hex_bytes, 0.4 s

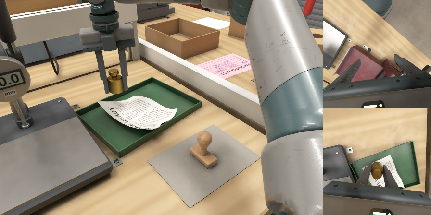R -142 339 598, 0 100 -1, 97 0 25, 41. L -465 164 38, 0 100 0, -17 0 -99, 128. Camera 409, -2 57 82, 100 3 0

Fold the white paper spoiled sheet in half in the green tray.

8787BD82780981C48ACEF800801800800800800000
